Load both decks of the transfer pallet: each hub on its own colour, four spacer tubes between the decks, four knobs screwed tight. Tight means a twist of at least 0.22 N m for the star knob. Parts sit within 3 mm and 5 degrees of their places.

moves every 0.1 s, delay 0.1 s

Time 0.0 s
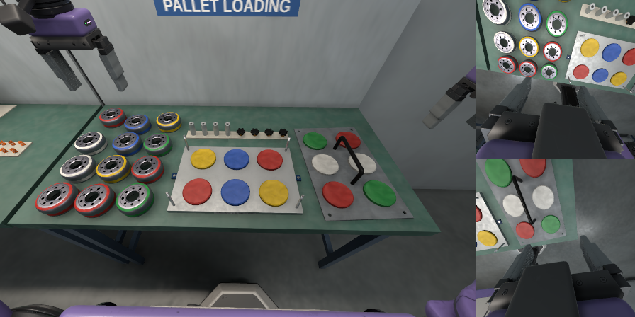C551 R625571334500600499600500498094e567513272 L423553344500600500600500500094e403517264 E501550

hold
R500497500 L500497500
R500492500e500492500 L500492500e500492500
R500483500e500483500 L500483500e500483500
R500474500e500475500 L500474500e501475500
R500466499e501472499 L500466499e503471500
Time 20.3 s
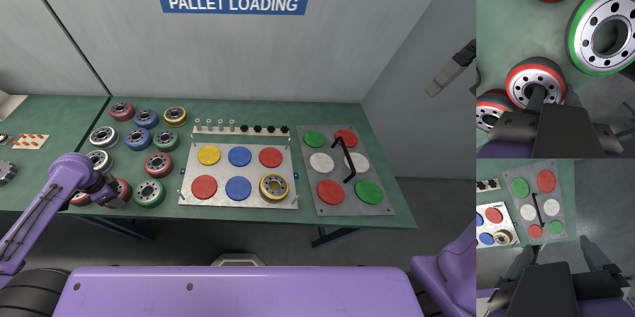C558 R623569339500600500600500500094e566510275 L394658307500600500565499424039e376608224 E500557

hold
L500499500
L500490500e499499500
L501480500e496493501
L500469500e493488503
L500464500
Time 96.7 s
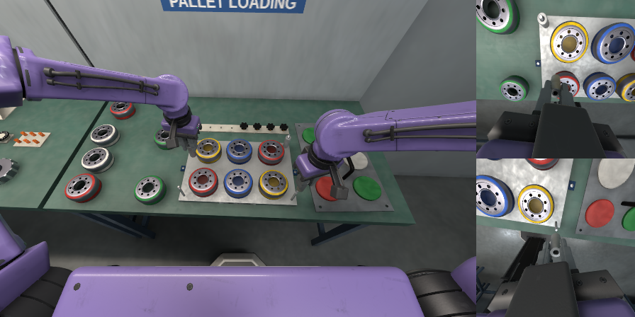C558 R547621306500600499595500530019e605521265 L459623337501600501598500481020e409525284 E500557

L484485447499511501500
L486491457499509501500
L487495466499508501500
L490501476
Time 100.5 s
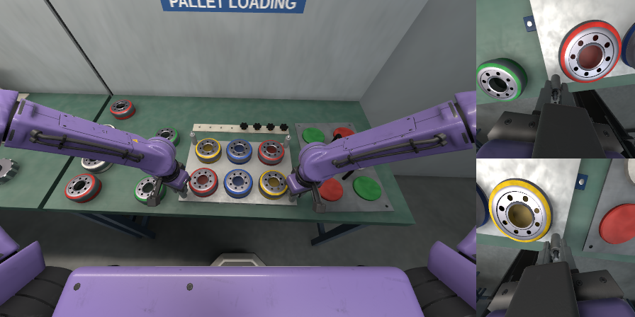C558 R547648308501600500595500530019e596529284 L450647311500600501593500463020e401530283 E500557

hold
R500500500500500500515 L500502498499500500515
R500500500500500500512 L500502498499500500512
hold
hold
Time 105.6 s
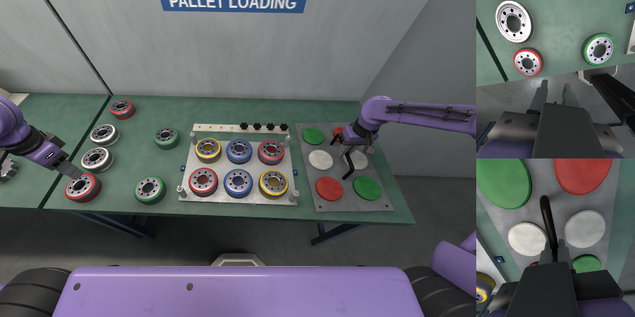C558 R601647350501600499600499501013e613546280 L382617312500600500593500463032e367587233 E500557

R500494500
R500486499
R500474499e505492490 L500500500
R499462500
R497455501 L498500497501500500500
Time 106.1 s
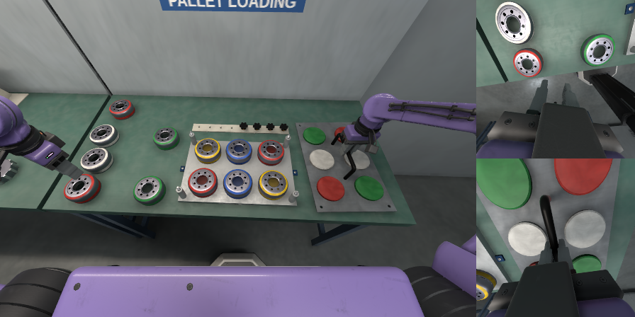C558 R601645349501600498600499501014e612545278 L381616312500600499593500463032e366587232 E500557

R497451501
R499459501
R499469502
R500481502
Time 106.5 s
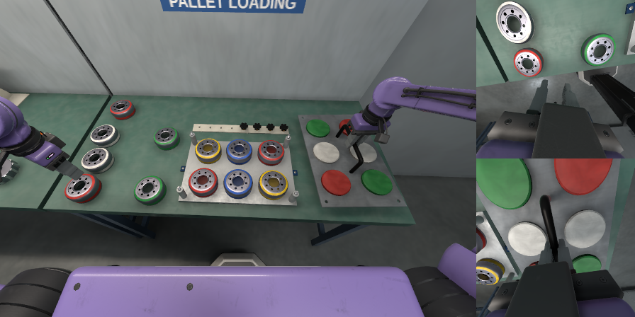C558 R601633349501600498600499501014e614541275 L381617312500600500593500463032e367588232 E500557

R499488501
hold
hold
hold
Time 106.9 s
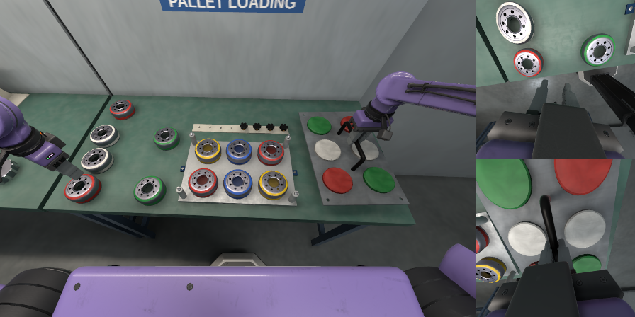C558 R601631350501600499600499501014e613540274 L381617312500600500593500463032e366588232 E500557

hold
hold
hold
R498492498
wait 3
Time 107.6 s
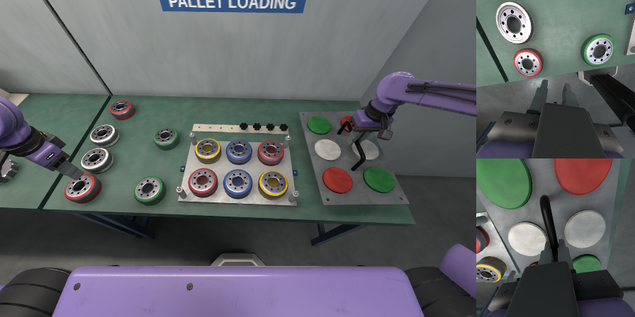C558 R601630350501600499600499501014e613539274 L381617312500600500593500463032e366588232 E500557

hold
R498485498 L499500499
R495474498500498500500
R486461498501494500500e499490492
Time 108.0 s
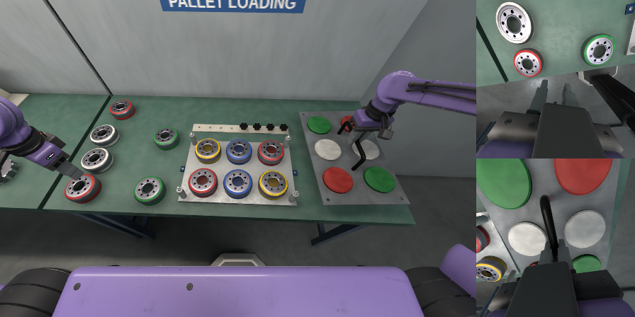C558 R601629350501600499600499501014e613539274 L381617312500600500593500463032e366588232 E500557

R475454497501489500500e497487491
R462456496501484500500e494486494
R452462494501481500500e490485498
R446472492501478500500e489486501
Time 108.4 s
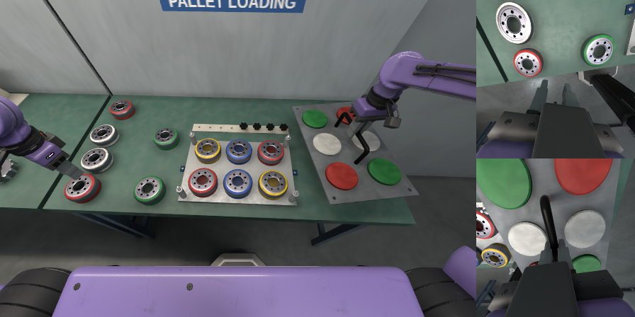C558 R593617349501600498599499514014e612535272 L381617312500600500593500463032e366587232 E500557

R444481490501477501500e488488504
R445488489500477501500e487491507
R446493489500477500500
R444494490500476500500
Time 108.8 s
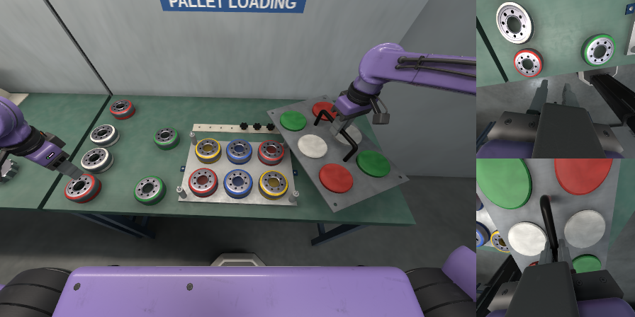C558 R575613347501600499592500539014e609531273 L381617312500600500593500463032e367587232 E500557

R442495491500476500500
R441494492500476500500
R442495492500477500500e478497519
R443496493500477500500
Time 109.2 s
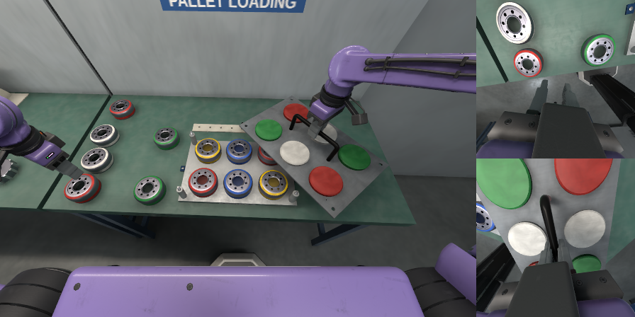C558 R557613344501600499578500563014e602529277 L381617312500600500593500463032e367587232 E500557

R444497493501477501500
R445496493501476501500
R444494493500476501500
R444493493500476500500e469502520
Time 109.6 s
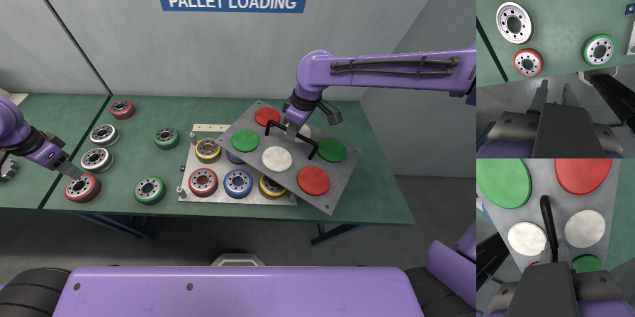C558 R539614343501600500558499582014e595529284 L381617312500600500593500463032e367587232 E500557

R443493493500477500500
R442496493501477500500
R442498493500477501500
R445500493500478501500
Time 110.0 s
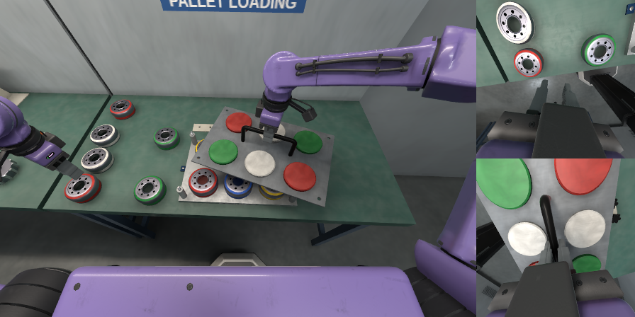C558 R520613341501600500533500594014e585530290 L382617312500600500593500463032e367587232 E500557

R450500493500480501500e468510516
R459502494500484500500e473511514
R469504495500488500500e478510511
R479506496501492500500e484508508
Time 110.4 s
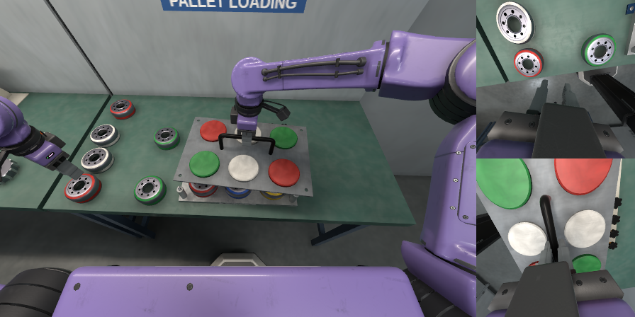C558 R504615339501600500511500599014e574533296 L382617312500600500593500463032e367587232 E500557

R488506497501495501500e490506505
R494506497e495505504
R499504498500499500500e497503502
R501501498e498501501
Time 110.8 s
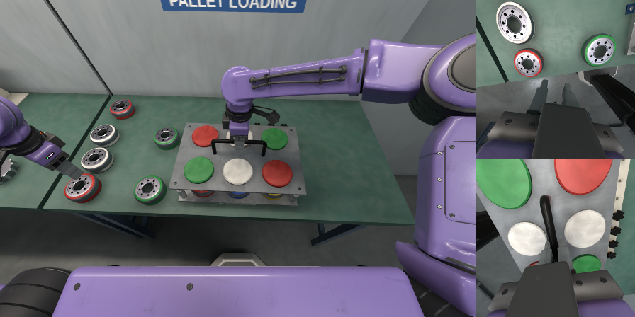C558 R499619338501600500505500600014e570535298 L382617312500600500593500463032e367587232 E500557

Re499500500
hold
hold
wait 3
R501495498
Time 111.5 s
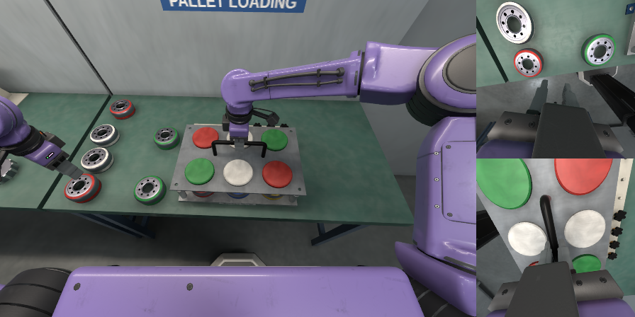C558 R500620338501600500504500600014e569536299 L382617312500600500593500463032e367587232 E500557

hold
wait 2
R501497499
R500499500
R500502500
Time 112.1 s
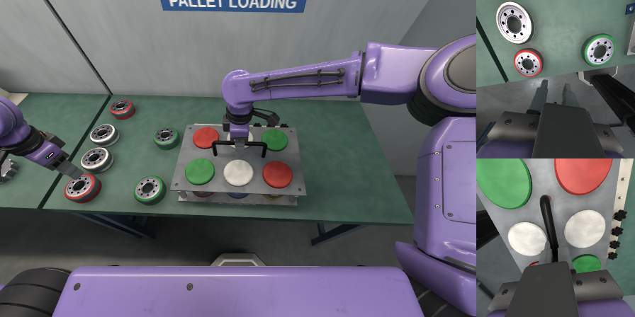C558 R500621338501600500504500600014e569536299 L382617312500600500593500463032e367587232 E500557

R501504500
R501505499
R501506498
R500506497
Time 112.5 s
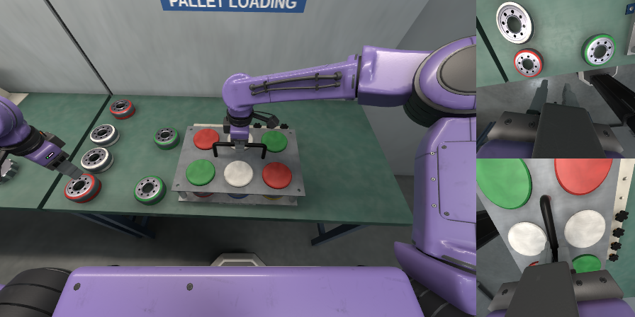C558 R500624338501600500504500600014e569537299 L382617312500600500593500463032e367587232 E500557

R499505498
R501507498
R500504499
R501501499500500500500
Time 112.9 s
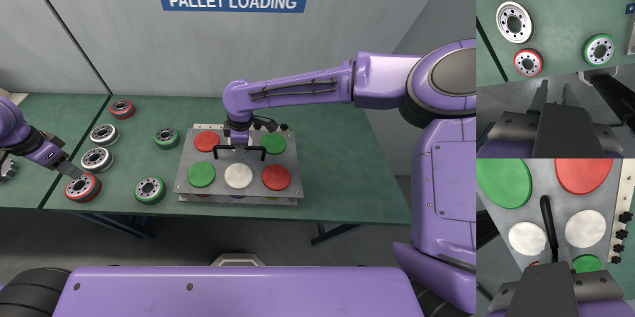C558 R500627338501600500504500600014e569539300 L382617312500600500593500463032e367587232 E500557

R501499498
hold
hold
hold
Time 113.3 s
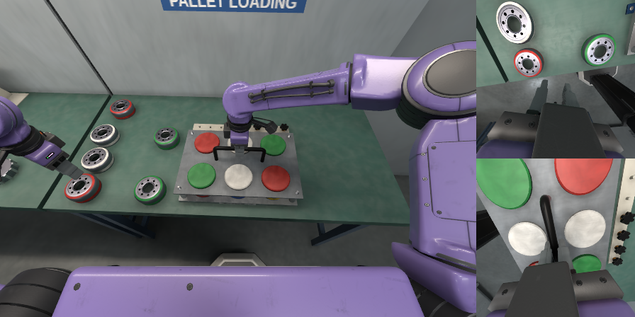C558 R500629338501600500504500600014e568539301 L382617312500600500593500463032e367587232 E500557

R501502499500500500526 L510499502500498500500
L521498506500495500500
L537497513500492500500
R501500499 L550497519500489500500
R501492500 L562496523500487500500
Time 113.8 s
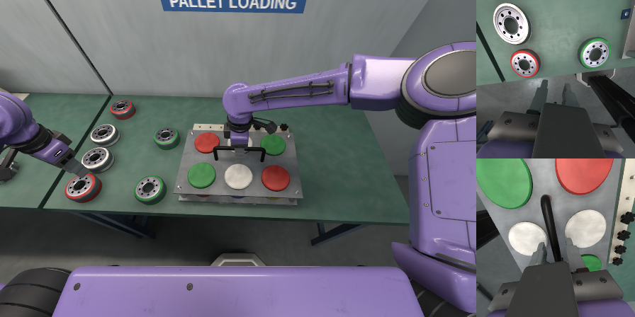C558 R500629339501600500504500600040e568540302 L387616314500600500594500467032e366584236 E500557

R501481501 L569495525500486500512
R504469501 L571493525501486499500
R510463500 L571493526501486499500
R526465498e527484487 L571493525501486499500e528441553
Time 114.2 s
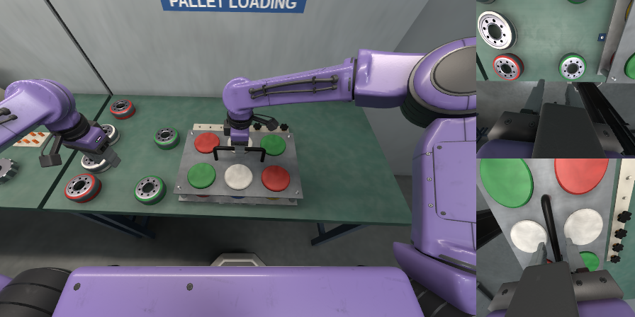C558 R500624338501600500504500600040e569537300 L407615321499600499598501481044e367564248 E500557

R542471497e541488484 L571494525501486499500
R558481497500499500500 L572494525501486499500
R567489498 L573493525501486499500
R572497497 L573493525501486499500
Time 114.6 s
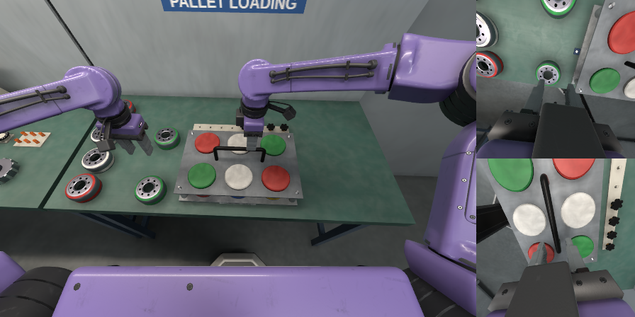C558 R511614338501600500504499600040e580533295 L429613330499600499600501497044e377545266 E500557

R573504495e557508473 L572494524501485498500e552474545
R574508494e557514471 L571495523501485498500e554481542
R574510495e554518469 L570496523501486499500e556486538
R574511496e550520468 L571496523501486499500e560489535
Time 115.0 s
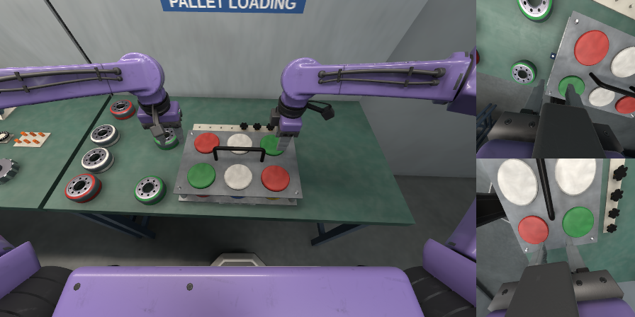C558 R534614337500600501503499600040e598534287 L451612337499600500599501513044e394535281 E500557

R573512497e545522467 L573496523501486499500e563492532
R570512497e541524467 L574496523501486499500e565497529
R567511496499499500500 L573497524501486499500e567502526
R560511497 L571499525501486499500e568508523
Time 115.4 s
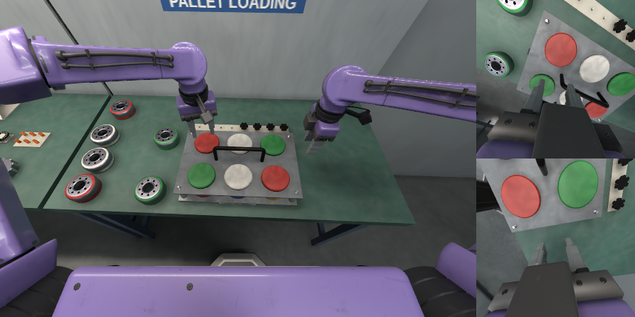C558 R557618336500600501503499600040e614541276 L474610345499600500596501528044e414532292 E500557

R552510499500499499500 L568501525501486499500e567513519
R540508499 L560506522501487499500
R529506500 L550510518501490499500
R516503499 L534514512501493499500
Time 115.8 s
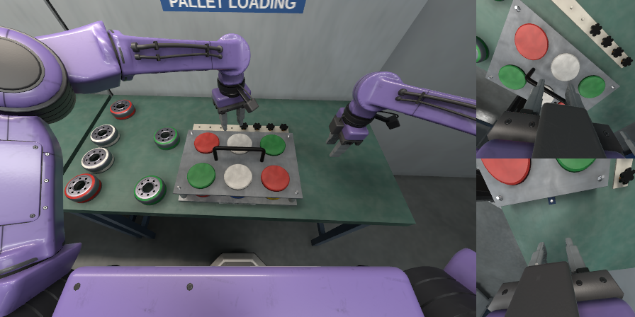C558 R575621335500600501502499600040e622548267 L496611353499600500590501543044e436535299 E500557

L519515507
L508511503
R500499500 L502506501500499499500
hold
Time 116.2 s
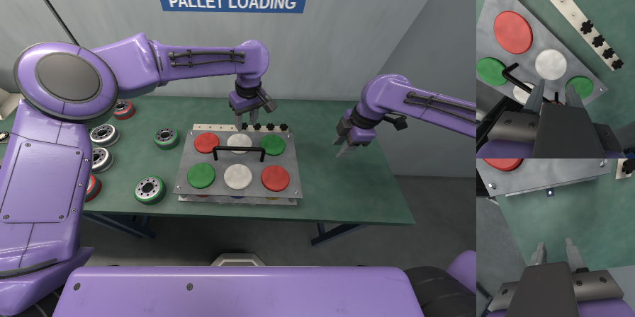C558 R579621335500600500502500600040e624550265 L505615355499600500588501548044e445540301 E500557

hold
hold
hold
hold
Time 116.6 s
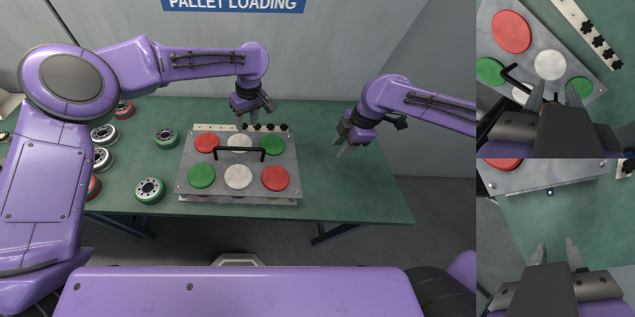C558 R579621335501600500502500600040e624550265 L505616356500600500587500549044e445540301 E500557

R499500500
R499500501
hold
hold
hold
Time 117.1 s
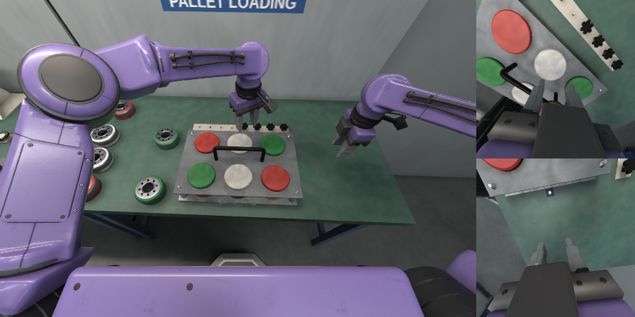C558 R579621336501600500502500600040e624550265 L505616356500600500587500549044e445540301 E500557

hold
B504500500
B515500500
B531500500
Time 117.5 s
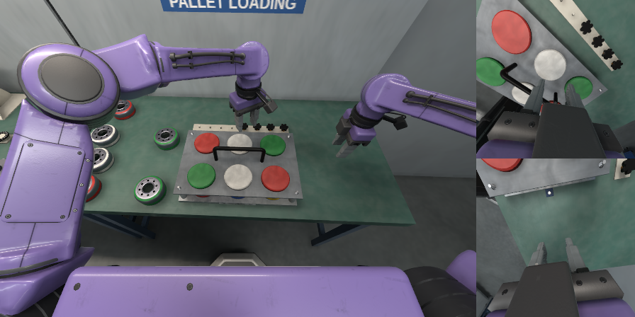C558 R579621336501600501502499600040e624550266 L505615356500600500587500549044e445540302 E500557

L500502505 B545500500
B554500500
B557500500
B555500500
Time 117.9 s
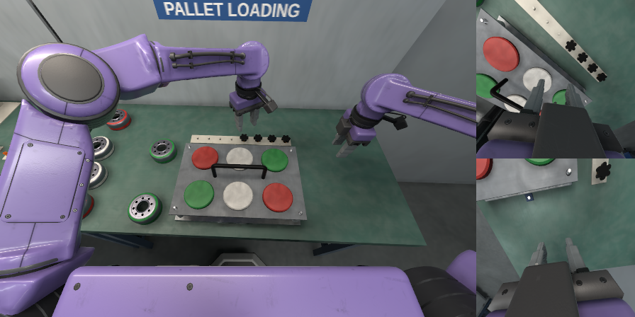C558 R579622335501600500502500600040e624550262 L505616356500600500587500549044e445540298 E500557

B548500500
B535500500
B519500500
hold
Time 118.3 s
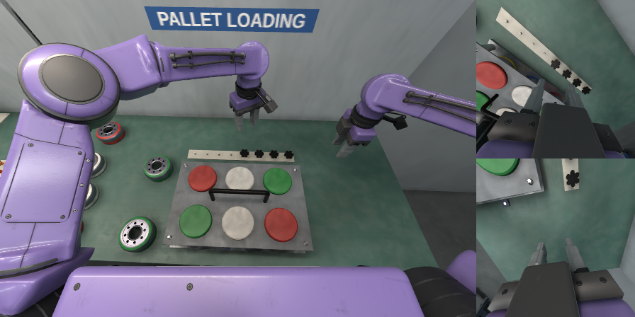C558 R579622335501600500502500600040e624550263 L505616355500600499587500549044e445540299 E500557

hold
hold
hold
hold
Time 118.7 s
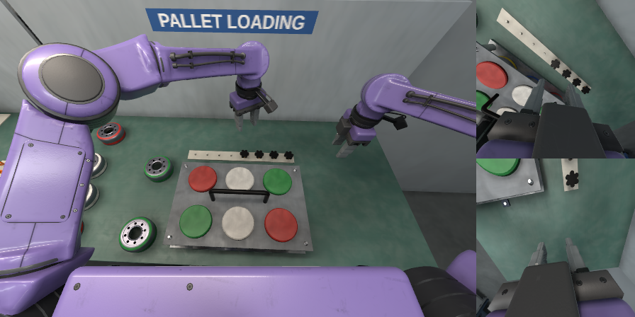C558 R579621336501600501502499600040e624550267 L505615356500600500587500549044e445540303 E500557

hold
hold
hold
L500509498
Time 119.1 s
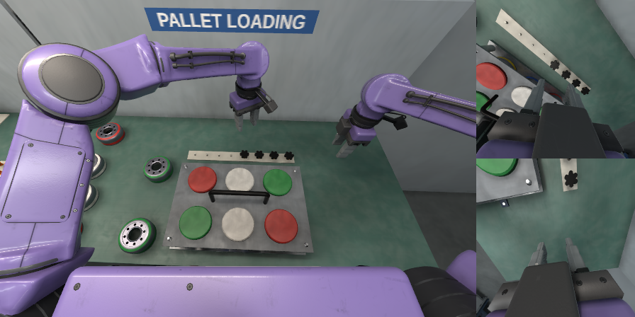C558 R579621336501600500502500600040e624550265 L505616356500600500587500549044e445540301 E500557

L501520499
L500531498
L499536497
L497538497
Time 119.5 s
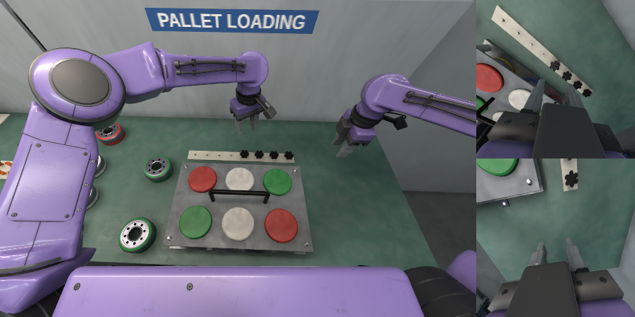C558 R579621336501600500502500600040e624550265 L505622355500600500587500549044e446542302 E500557

L497540497500501500500e499518507
L498540497e501519507
L499541497e501521507
L500541498
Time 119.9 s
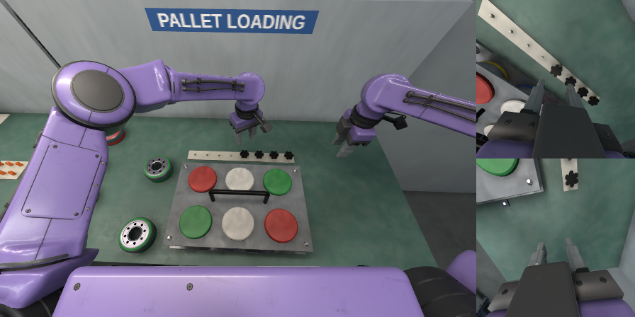C558 R579621336501600501502499600040e624550265 L504635354500600500588500548044e446547304 E500557

L500539498
L500537499
L499535499
L500531500
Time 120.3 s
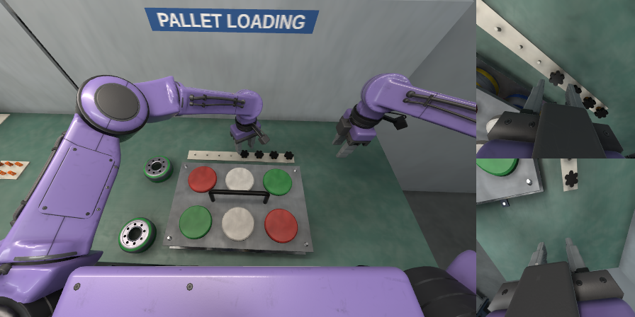C558 R579621336501600500502499600040e624550265 L504648354500600499588501548044e448554306 E500557

L499526501
L500519501
L501513501
hold
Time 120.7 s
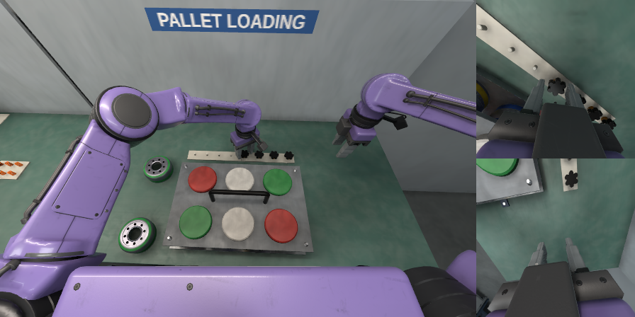C558 R579621336501600500502500600040e624550265 L504656354500600499588501548044e450559307 E500557

L500504501
hold
hold
hold
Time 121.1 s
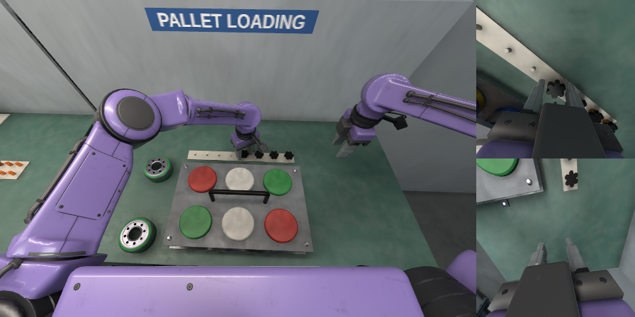C558 R579621336501600500502500600040e624550265 L505657354500600500588500548044e450560307 E500557

L500499499500500500477
hold
hold
L499500500
L499496500e496501501
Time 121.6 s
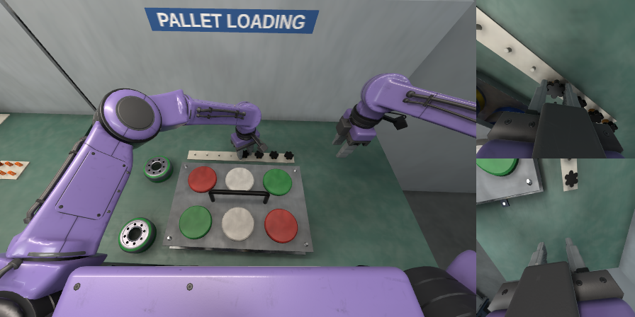C558 R579621336501600500502500600040e624550265 L505657354500600500588500548034e450560307 E500557

L499489500
L500480501
L500472501
L500469501
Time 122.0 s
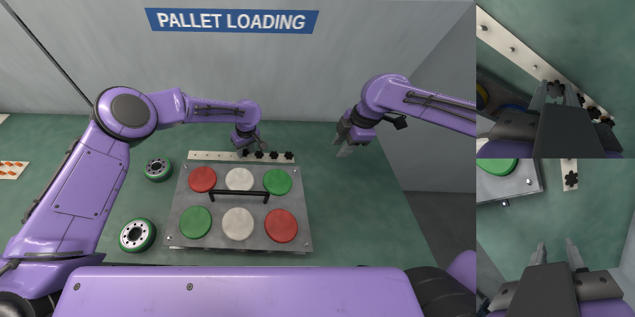C558 R579621336501600500502500600040e624550265 L505654354500600500588500548034e449559307 E500557

L500472500
L501479501
L501487501
hold
